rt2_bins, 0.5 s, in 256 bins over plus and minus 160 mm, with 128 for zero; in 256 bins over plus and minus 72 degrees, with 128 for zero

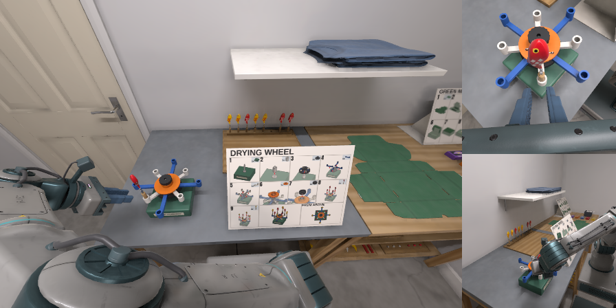R 296 454 174, 43 -44 -79, -70 -71 1, 21. Base. Camera 5 146 616, 72 -4 -69, -5 -100 0

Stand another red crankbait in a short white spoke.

0 195 147 134 128 124 131 207 128 128 128
